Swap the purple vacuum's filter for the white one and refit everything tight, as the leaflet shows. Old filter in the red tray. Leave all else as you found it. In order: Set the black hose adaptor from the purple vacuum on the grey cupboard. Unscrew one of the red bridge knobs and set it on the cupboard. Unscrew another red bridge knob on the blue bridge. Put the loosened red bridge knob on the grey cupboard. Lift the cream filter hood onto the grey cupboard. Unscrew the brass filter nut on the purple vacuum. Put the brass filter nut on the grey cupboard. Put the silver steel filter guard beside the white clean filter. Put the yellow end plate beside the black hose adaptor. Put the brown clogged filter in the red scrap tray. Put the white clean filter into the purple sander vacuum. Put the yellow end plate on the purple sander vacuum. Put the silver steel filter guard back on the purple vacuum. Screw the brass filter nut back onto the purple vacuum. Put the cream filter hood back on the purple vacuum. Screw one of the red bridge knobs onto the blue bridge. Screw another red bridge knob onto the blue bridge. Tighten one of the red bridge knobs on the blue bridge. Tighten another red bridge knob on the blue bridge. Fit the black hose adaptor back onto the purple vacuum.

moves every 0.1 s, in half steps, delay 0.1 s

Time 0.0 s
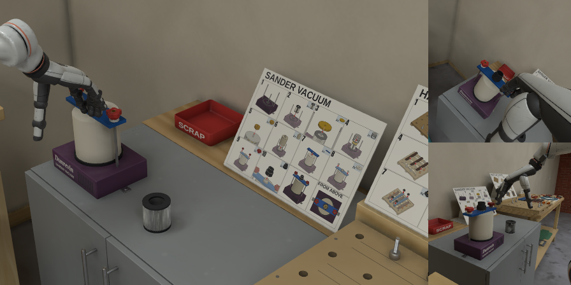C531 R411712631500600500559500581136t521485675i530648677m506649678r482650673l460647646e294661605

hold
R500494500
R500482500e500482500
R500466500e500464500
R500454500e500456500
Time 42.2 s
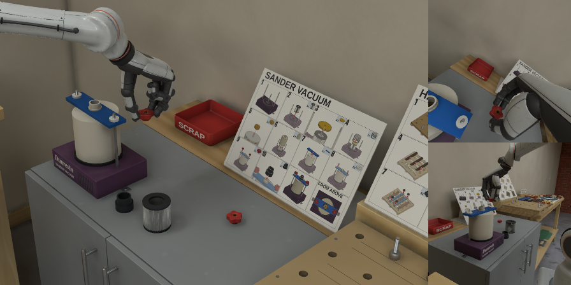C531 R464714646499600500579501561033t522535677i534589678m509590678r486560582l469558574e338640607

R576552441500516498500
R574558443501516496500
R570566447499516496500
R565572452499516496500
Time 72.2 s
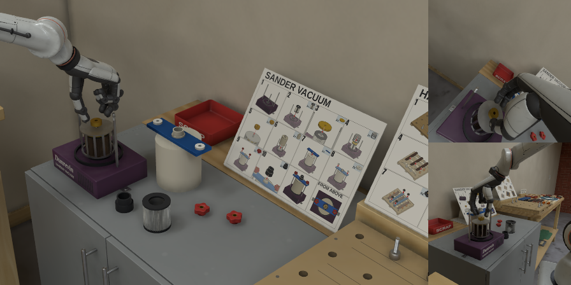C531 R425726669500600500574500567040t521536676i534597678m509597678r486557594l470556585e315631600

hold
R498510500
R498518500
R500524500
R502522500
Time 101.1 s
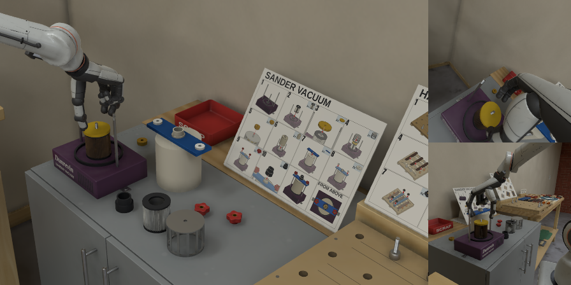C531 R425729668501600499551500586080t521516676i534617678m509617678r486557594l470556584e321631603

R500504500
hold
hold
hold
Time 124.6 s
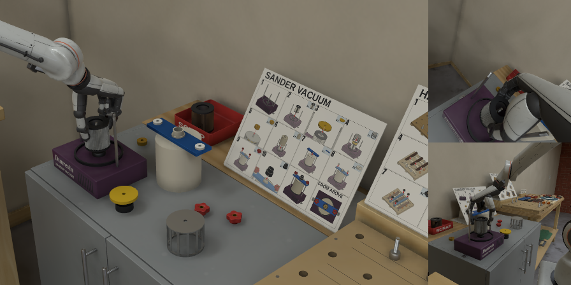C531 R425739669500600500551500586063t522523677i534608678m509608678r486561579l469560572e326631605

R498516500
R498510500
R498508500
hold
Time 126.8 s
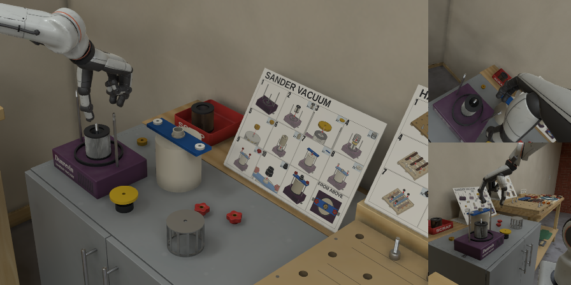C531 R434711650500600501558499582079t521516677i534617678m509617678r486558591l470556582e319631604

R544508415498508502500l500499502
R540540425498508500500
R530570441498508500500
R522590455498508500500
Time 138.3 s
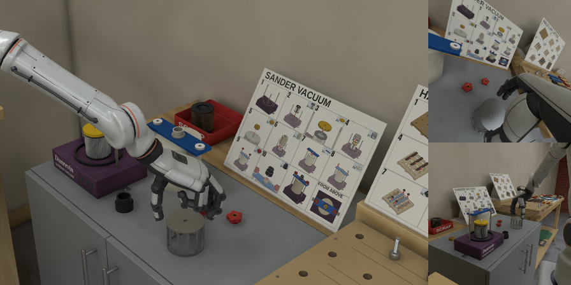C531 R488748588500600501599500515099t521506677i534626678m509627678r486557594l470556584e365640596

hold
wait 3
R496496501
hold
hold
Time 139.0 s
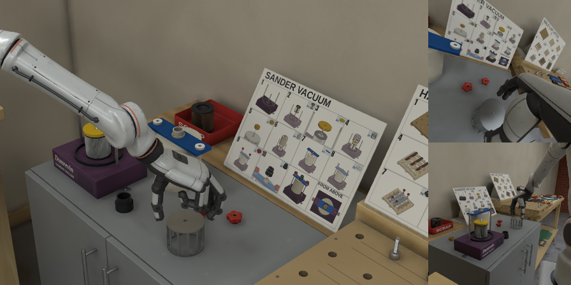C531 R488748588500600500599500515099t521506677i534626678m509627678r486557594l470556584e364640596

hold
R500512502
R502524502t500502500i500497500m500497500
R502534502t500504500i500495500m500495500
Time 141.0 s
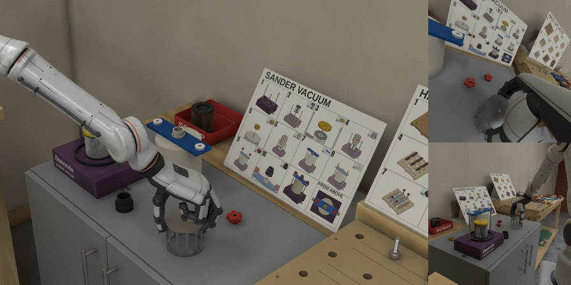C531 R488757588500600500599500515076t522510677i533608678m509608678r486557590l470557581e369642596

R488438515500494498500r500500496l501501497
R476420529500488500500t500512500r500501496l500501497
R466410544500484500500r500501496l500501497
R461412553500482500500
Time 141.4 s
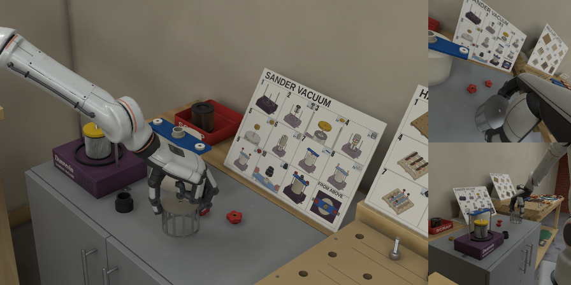C531 R485743593500600500598500521076t521510676i533607678m509607678r486557585l470558577e362639597

R456416559500480502500t500513500m500494499r499501496l500501497
R454418560500480502500
R451424564502480502500r499501497l500501497
R449426566502480502500
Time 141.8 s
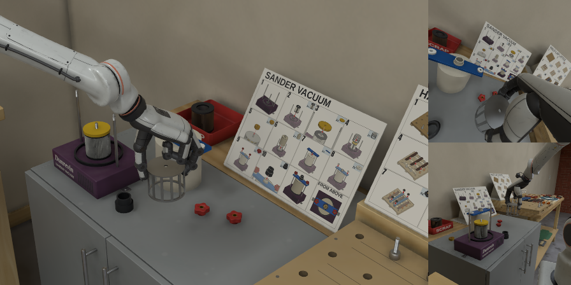C531 R476726605501600499594499535076t521510677i533607678m510607678r486558581l469559574e349634601

R447428568502480502500r500502499
R446430570502480502500
R446432572502478502500
R446434576502478502500r499502499
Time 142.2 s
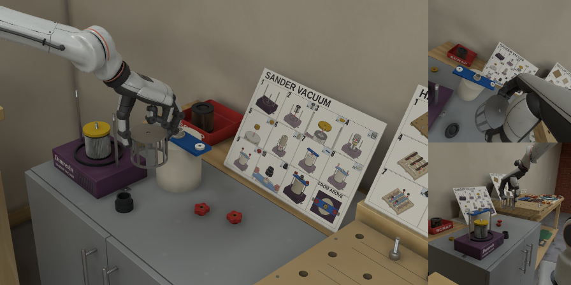C531 R463709621501600500586499550076t521510677i533607678m510607678r486560580l469560572e334631604

R444440575502480502500
R442444575502478502500
R441448577502478502500
R439452583502478502500
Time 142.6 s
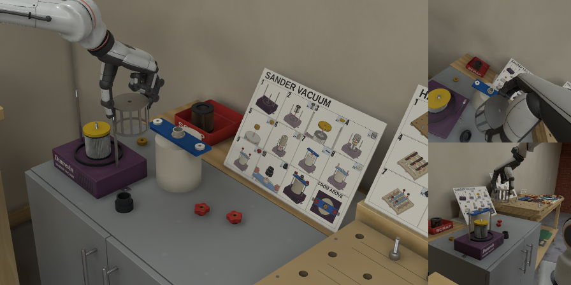C531 R452699635501600499579500562076t521510677i533607678m510607678r485561579l469560572e327631605

R439460583502478502500
R436470584502476502500
R436488584502476502500
R434508586502476502500
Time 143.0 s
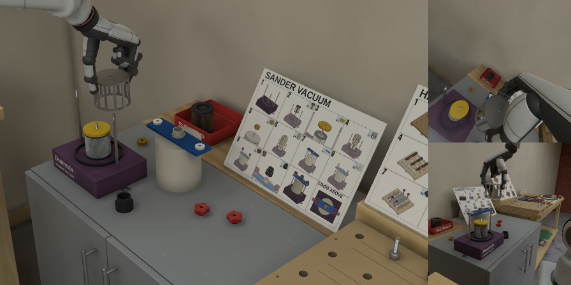C531 R436692655501600499566500575076t521510677i533607678m510607678r485561579l469560572e318631603

R442538575502478500500
R454566560502482500500
R468590542502484502500
R481600522502486502500
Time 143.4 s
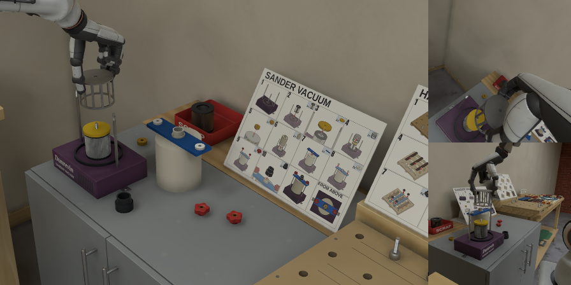C531 R427702667501600499555501583076t521510677i533607678m510607678r485561579l469560572e316631601

R491608509
R498602502504498501500
R498586498
R500568498t502513500
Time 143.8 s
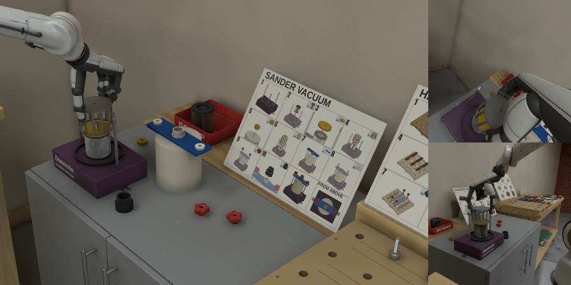C531 R425724670499600500551501586076t521510677i533607678m510607678r485561579l469560572e320631603

R500546498500500498500
R500526498
R498510498
hold
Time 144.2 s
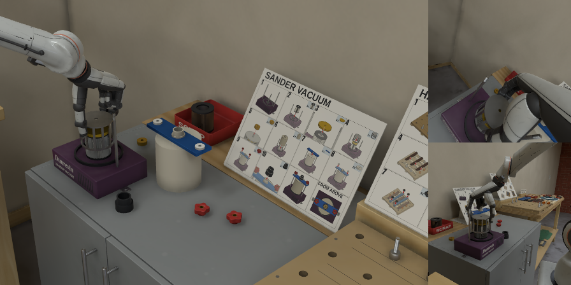C531 R425734670500600500551500586076t522510677i533607678m510607678r485561579l469560572e324631604

hold
R500496500
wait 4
R500498498
hold
Rt500513500
hold
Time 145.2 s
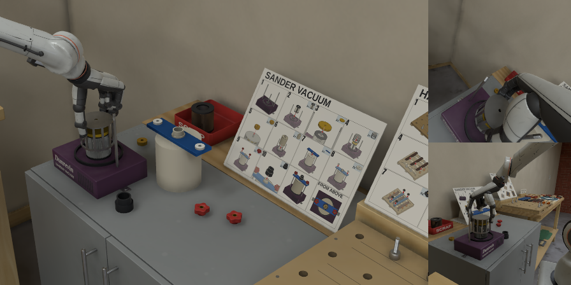C531 R425734669500600500551500586076t522510677i533607678m510607678r485561579l469560572e324631604

hold
R500498498
R499498496
R499500496
R498502498
R500504500
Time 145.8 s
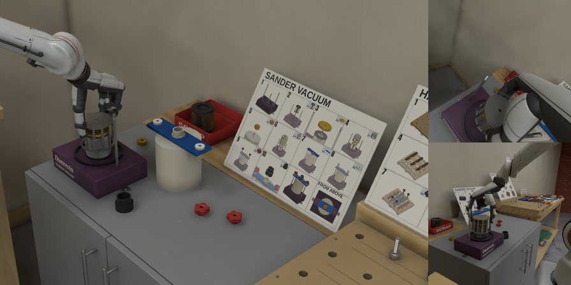C531 R425734669500600500551500586076t522510677i533607678m510607678r485561579l469560572e324631604

R500506500
R498508500
R498510500
R498512498
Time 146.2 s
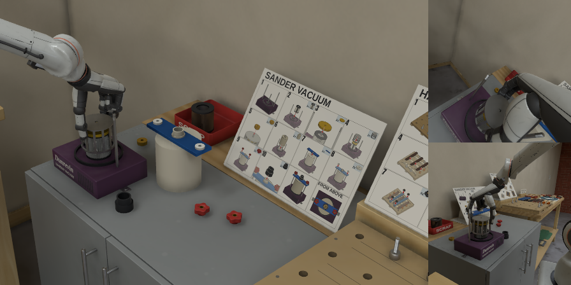C531 R425736669500600500551500586076t522511677i533607678m510607678r485561579l469560572e325631604

R498512498
R496512497
R496510497
R498506498
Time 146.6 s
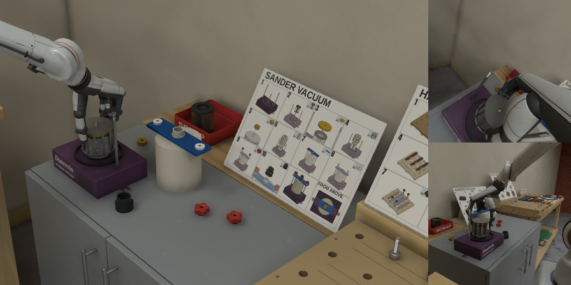C531 R425738669500600500551500586076t522511677i533608678m510608678r485561579l469560572e326631605

hold
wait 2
R498500500t500507500i500497500m499496499
Rt500501500i500499500m500499500
Rt500499500i500501500m500501500l500500501
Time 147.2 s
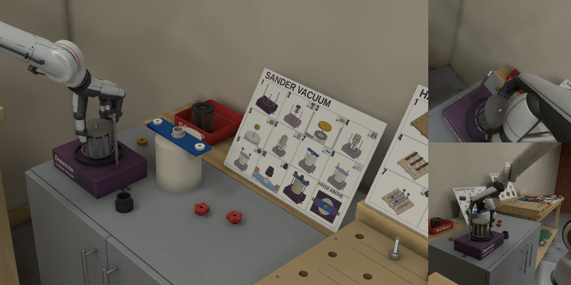C531 R425739669500600500551500586076t521510677i533608678m509608678r485561579l469560572e326631605

R500494500t500499500i500501500m500502500l500500501
R500492500t500498500i500502500m500502500l501500500
R500488500t500497500i500503500m500503500l501500500
R498476498t500493500i500513500m500512500r500499502l500499502
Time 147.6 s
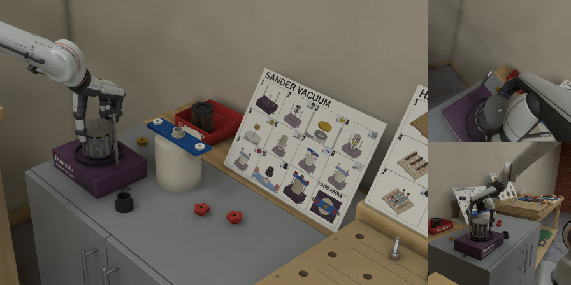C531 R425739669500600500551500586080t521509677i533610678m510610678r485561579l468560573e326631605

R500460500t500492500i500520499m499521499r501497508l501496505
R505444507t500496500i500520499m499520499r500498505l502495506
R514436518500502500500t500501500i500506500m499510499r500498509l501498507
R531446542500504500500t500504499i500498500m500499500r500499507
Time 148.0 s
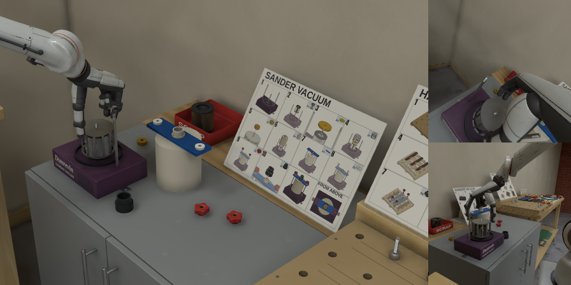C531 R426731670500600500551500586107t521501677i533629678m509630678r486559585l469556577e323631604

R547466569500504502500t500504500i500495501m500495501r500499506l500501504
R559492585500504502500t500503500
R561514587500506500500t500503500i500496500m500498500r500500502l501500503
R559536585502506498500t500508500i500491500m500494500
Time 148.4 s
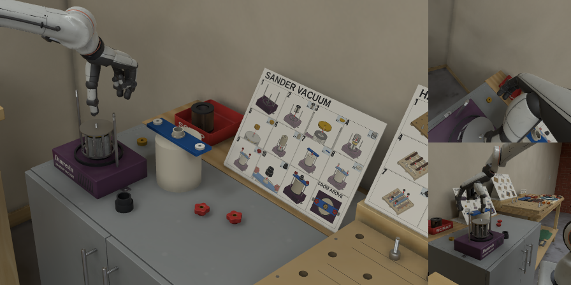C531 R435723683499600499554501584101t521505677i534627678m509628678r486557593l469556583e333631608

R554556578503506496500t500511500i500489500m500488500
R546576567t500512500i500488500m500488500
R537588555503504496500t500510500i500489500m500488500
R527598540503504496500t500510500i500488500m500488500
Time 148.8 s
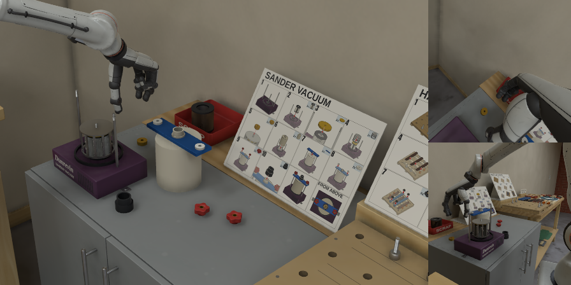C531 R446734700499600499557502582078t522517677i533615678m509617678r486557594l470556585e350635620

R519602527503504496500t500509500i500488500m500488500
R508590513t500509500i500494500m500488500
R503574504502502498500t500509500i500494500m500494500
R500548500t500498500i500498500m500499500
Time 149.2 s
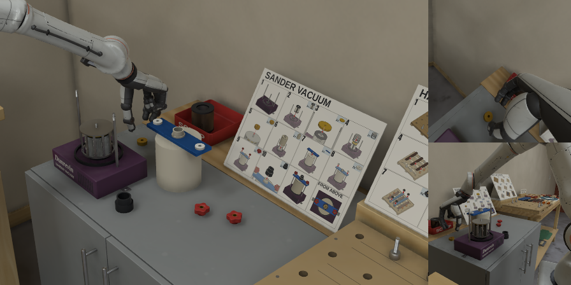C531 R451755707499600499559502581052t522528677i533601678m509602678r486557594l470556585e361641628

R498530498502502498500t500502499i500495499m500498499r500500498l500500499
R498512498t500501500i500498500m500498500r500499500l501500500
Rt500505500i500499500
Rt500504500r500500501
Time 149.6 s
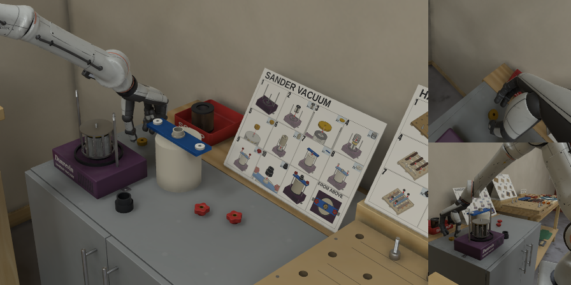C531 R451762707500600500559500580044t522532676i533597678m509598678r486557594l470556584e363643630

Ri500498499m500498499r500501499
Ri500501500m500499500r500501500
Ri500501500
hold
hold
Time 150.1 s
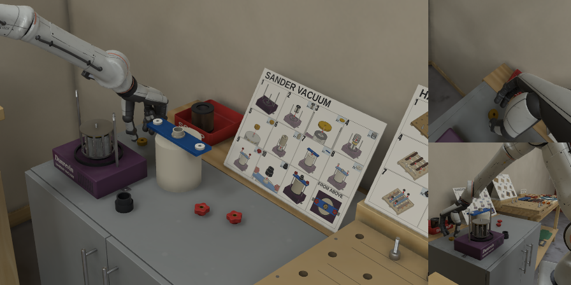C531 R451762707500600500559500580040t522535676i533597678m509597678r486557594l470556585e363643630

R499512496
R499526494t499502500i500498500m500497500
R499530496t499504500i500496500m500495500
R500520498i500496500m500495499
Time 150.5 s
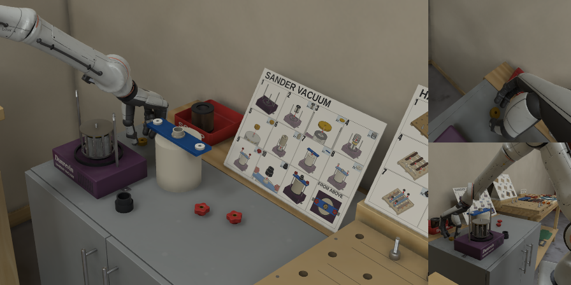C531 R452766707500600500559500580038t521536676i533596678m508595678r486557594l470556585e365644630

R498510498t500504500i500496500m500495499
R498502498t500503500i500496500m500495500
Rt500503500i500496500
Rt500503500i500496500m500496500
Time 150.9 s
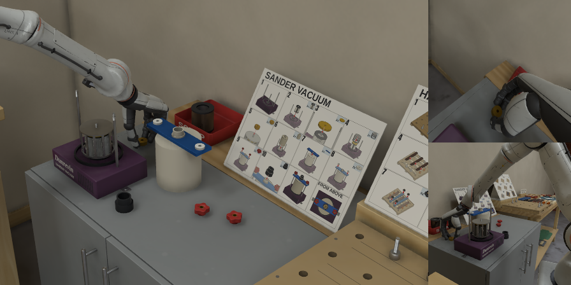C531 R452768707500600500559500580027t521541676i533591678m508588678r486557594l470556585e366645631

Rt500499500i500496500m500495500
Ri500496500m501500500
Rt500501500i500500499m501500500
Rt501508499i500500499m500499499r500500499l500500499
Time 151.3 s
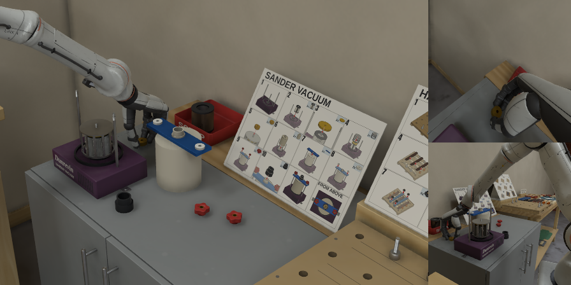C531 R452768707500600500559500580026t521540677i534587678m509587678r486557594l470556585e366645631

R498496500t501511498i499498499m499496498r500500496l500500496
R498484500t501507499l501500496
R498464498t500507498i499496499r500500496l501501496
R495440491t500508498i500495499m500495498r500500496l501501496
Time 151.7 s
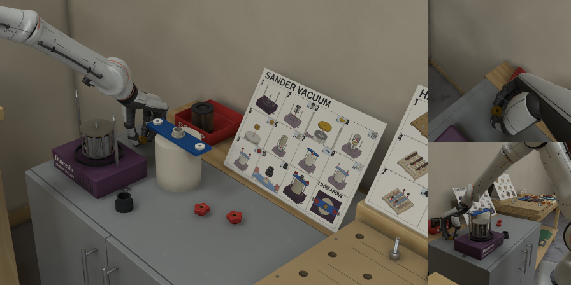C531 R451766707500600500559500580023t522543677i533588678m508586678r486557590l470556581e365645631

R492422487500498500500r500500496
R483412476500496500500t501509498r500501496l500501497
R474408464500496500500t501511497m500495498r500501496l500501497
R468412455500496500500i499495498r499501496l500501497
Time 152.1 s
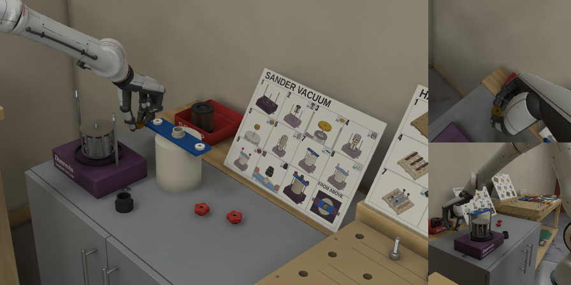C531 R449750703501600500558499581022t522543676i534588678m508586677r486558585l470557577e358639625

R464418449500496502500t501512497i498494498m500494498r499501496l500501497
R458424440498496502500l500501497
R452430435498494502500r500502498l500501498
R449438431
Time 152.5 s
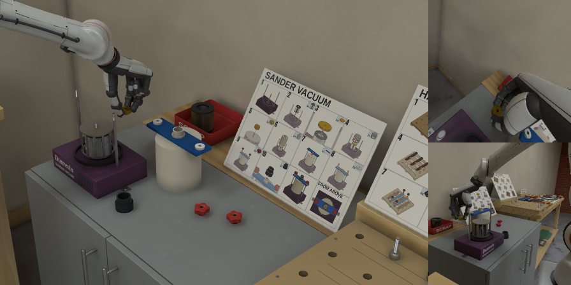C531 R441733691501600501556499583022t522544676i533588678m509586678r486559581l469559573e344633615

R449448429497494504500
R447460426497494504500r499502499
R449476429498494502500
R459500442
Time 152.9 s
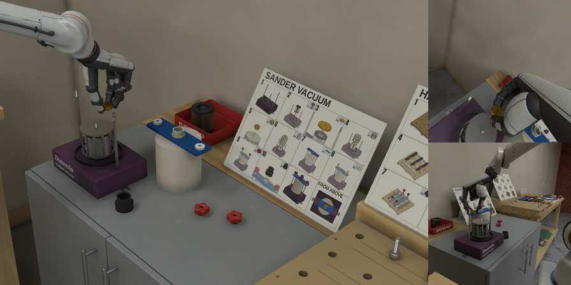C531 R430723676501600501553499585022t522544676i533588678m509586678r486561580l469559572e328631606

R471518460499496504500
R485524480
R495520493
hold
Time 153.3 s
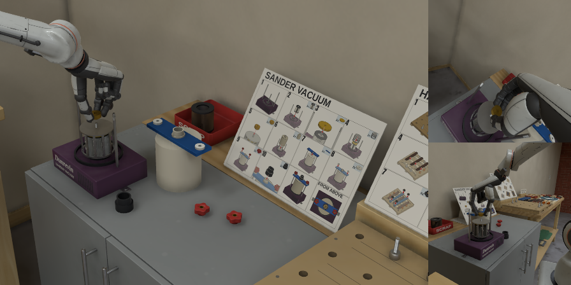C531 R425726669500600501551499586022t522544676i533588678m509586678r485561580l469559572e320631603

R500504500
R500498500498500500500
hold
hold
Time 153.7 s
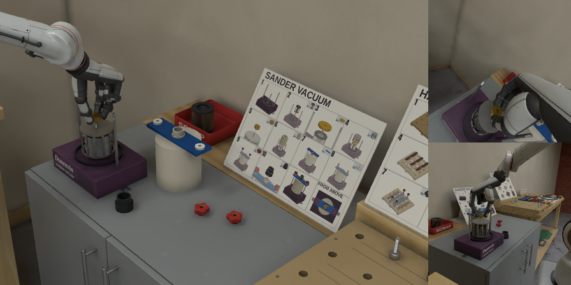C531 R425727669500600500551500586022t522544676i533588678m509586678r485561580l469559572e321631603

hold
R498500498
R498502498
R498506498
R500508498
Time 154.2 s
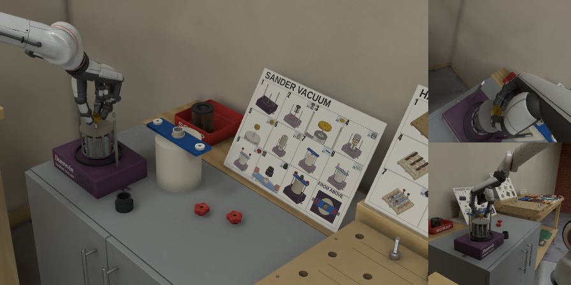C531 R425728668500600500551500586022t522544676i533588678m509586678r485561580l469559572e321631603

R500510498
R500510498t500511497
R500510498
R498498500
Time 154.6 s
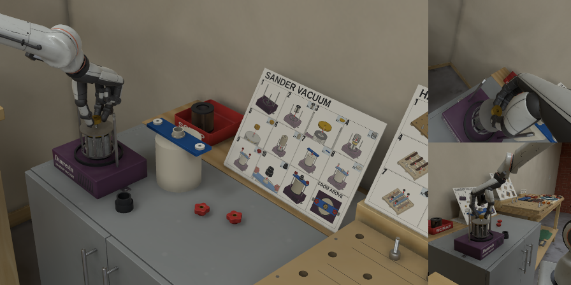C531 R425729668500600500551500586022t522544676i533588677m509585677r485561580l469559572e322631603

hold
hold
hold
hold
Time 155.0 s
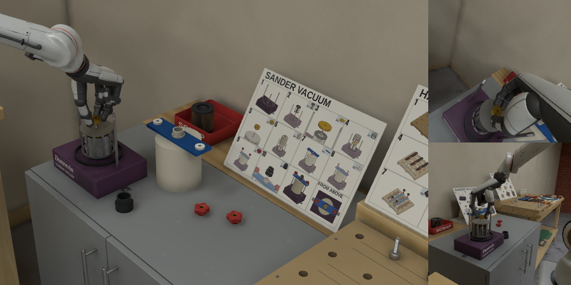C531 R425729668500600500551500586022t521543676i533588677m509585678r485561580l469559572e322631603

hold
R502500500
hold
R500500502
R498500502
R496500499
